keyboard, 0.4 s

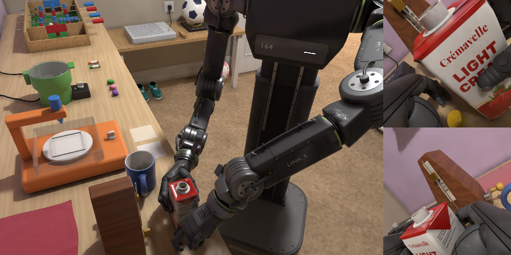R -11 568 461, 38 20 -90, -92 0 -39, 49, tips 13 9 105, 17 71 105, 4 71 105, -11 71 102, -23 71 92. L 14 622 396, 0 100 1, 92 0 39, 55, tips 13 -6 105, 20 -73 106, 5 -74 105, -8 -33 55, -18 -33 50. Camera 644, 1 60 80, 100 -1 0

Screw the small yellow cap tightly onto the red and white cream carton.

R> x15 L> f2 thumb 0 2 0 index 0 -1 0 middle 0 -1 0
